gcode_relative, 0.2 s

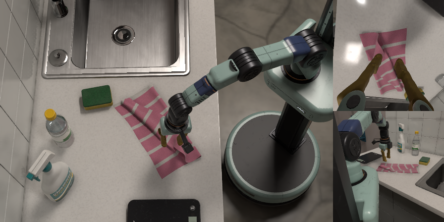R 466 -141 993, 15 -4 -99, 79 -59 14, 33. Camera 851 311 2579, -26 -31 -92, -70 71 -4

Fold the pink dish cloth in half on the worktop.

G91 G1 X-1.7 Y-1.9 Z-5.0 A1.7 B0.7 C-7.8 S33.0
